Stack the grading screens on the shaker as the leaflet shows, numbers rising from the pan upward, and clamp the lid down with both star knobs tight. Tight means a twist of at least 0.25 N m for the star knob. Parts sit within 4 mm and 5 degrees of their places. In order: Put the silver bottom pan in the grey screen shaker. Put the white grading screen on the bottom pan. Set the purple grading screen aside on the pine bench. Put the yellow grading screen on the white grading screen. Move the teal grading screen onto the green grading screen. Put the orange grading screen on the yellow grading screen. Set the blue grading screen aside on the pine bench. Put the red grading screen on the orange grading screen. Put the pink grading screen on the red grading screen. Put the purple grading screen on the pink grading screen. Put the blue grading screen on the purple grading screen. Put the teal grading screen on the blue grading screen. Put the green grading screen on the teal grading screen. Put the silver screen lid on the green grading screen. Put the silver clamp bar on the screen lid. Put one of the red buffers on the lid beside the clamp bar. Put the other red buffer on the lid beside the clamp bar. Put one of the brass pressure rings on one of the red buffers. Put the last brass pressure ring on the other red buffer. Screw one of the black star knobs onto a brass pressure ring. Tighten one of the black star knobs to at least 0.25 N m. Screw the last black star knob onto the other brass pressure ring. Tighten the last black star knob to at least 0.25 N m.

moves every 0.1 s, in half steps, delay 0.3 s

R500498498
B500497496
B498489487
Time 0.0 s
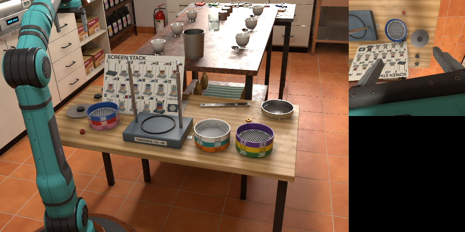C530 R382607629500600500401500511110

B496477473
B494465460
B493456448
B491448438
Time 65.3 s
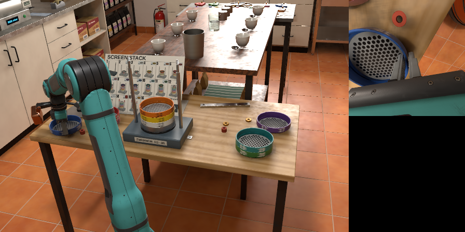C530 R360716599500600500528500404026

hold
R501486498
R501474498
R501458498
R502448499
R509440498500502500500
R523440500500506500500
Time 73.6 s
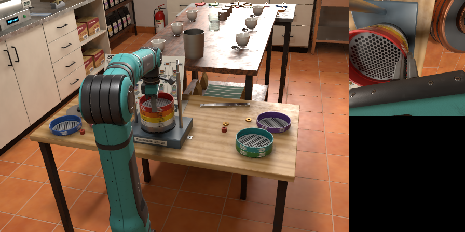C530 R468680576500600500494500400004

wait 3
R500488496
R500476496
R500458498
R498448498
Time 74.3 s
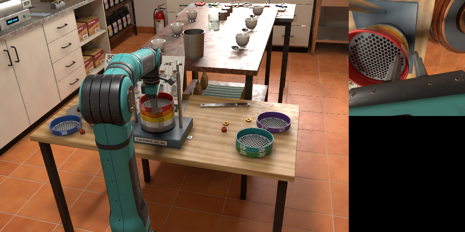C530 R468681576500600500494500400026

R486440499
R468442496500498500500
R438460496500494500500
R408482497500492500504
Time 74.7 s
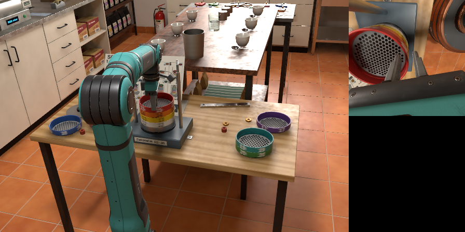C530 R468675576500600500494500400026

R378512504500490500500
R360534513500490500500
R359558527
R364574543500494502500
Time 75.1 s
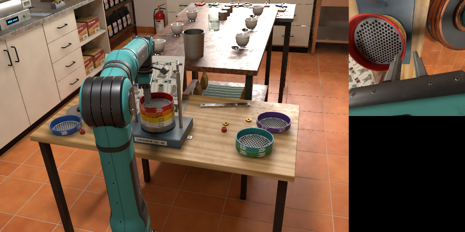C530 R458669576500600500497500400030

R372584557
R379590569
R383592576
R389590580
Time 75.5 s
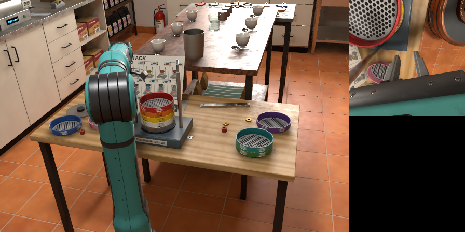C530 R436678581501600500501500400030

R395584578
R405576574
R421564563502498502500
R435552553
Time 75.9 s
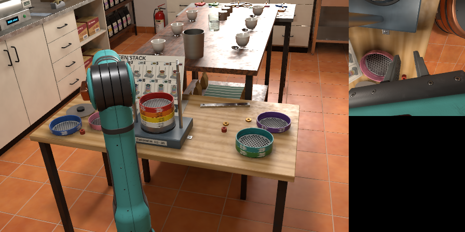C530 R417692593500600500502500400030

R453536537
R469522525
R484512514500500500500
R492504504
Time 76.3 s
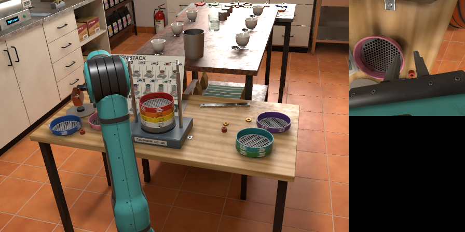C530 R405703604500600500502500400030

hold
hold
hold
R500506498
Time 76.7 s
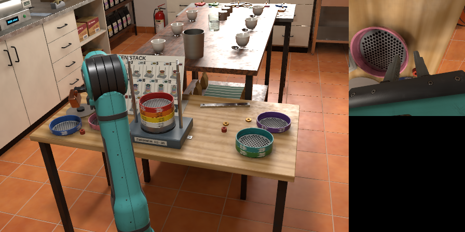C530 R402705606500600500502500400030

R500516498
R500530498
R500538498
R500540498
R500538498
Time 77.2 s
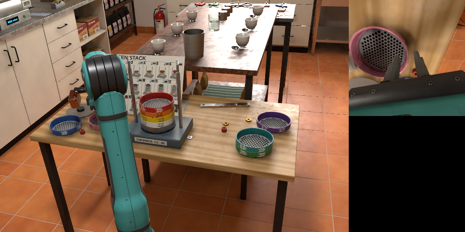C530 R401707606500600500502500400030

R500532498
R500526498
hold
hold
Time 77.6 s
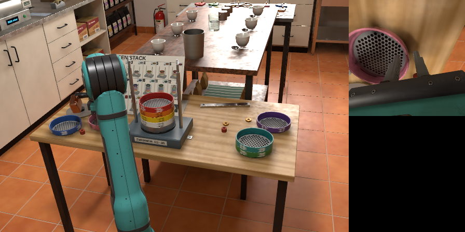C530 R401714606500600500502500400030

hold
hold
R500498498500500500470
hold
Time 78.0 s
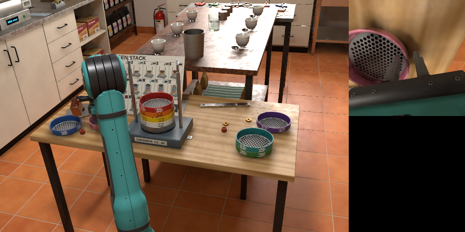C530 R401716606500600500502500400030

hold
hold
R500496498
R500486498
